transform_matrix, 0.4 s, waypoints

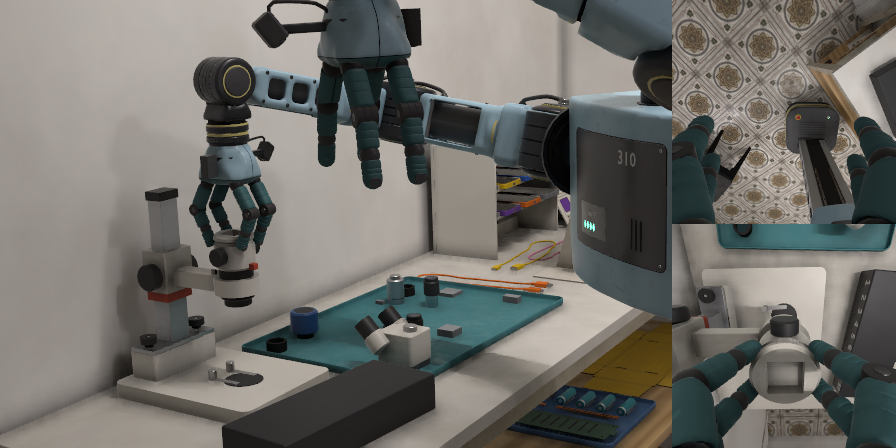R 498 -399 237, 1 0 -100, -62 79 0, 37, tips 19 -25 130, 19 28 131, -19 30 131, -19 -28 131. L 495 237 430, 0 0 -100, 0 -100 0, 112, tips 19 66 131, 19 -66 131, -19 -66 131, -19 66 131. Base. Camera 773 1108 567, -27 -94 -20, -96 28 -5
right matrix: -0.787 -0.616 0.008 0.498 -0.616 0.787 0.004 -0.399 -0.009 -0.002 -1.000 0.237; gripper: 0.037; thumb: 0.019 -0.025 0.130; index: 0.019 0.028 0.131; middle: -0.019 0.030 0.131; ring: -0.019 -0.028 0.131
left matrix: 1.000 0.000 -0.003 0.495 0.000 -1.000 0.001 0.237 -0.003 -0.001 -1.000 0.430; gripper: 0.112; thumb: 0.019 0.066 0.131; index: 0.019 -0.066 0.131; middle: -0.019 -0.066 0.131; ring: -0.019 0.066 0.131
base: 0.000 0.000 0.000

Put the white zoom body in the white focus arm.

right matrix: -0.782 -0.623 0.002 0.497 -0.623 0.782 0.013 -0.399 -0.010 0.008 -1.000 0.224; gripper: 0.022; thumb: 0.018 0.000 0.121; index: 0.022 -0.013 0.110; middle: -0.016 -0.012 0.110; ring: -0.016 0.013 0.111
left matrix: 1.000 0.000 -0.002 0.495 0.000 -1.000 0.001 0.237 -0.002 -0.001 -1.000 0.430
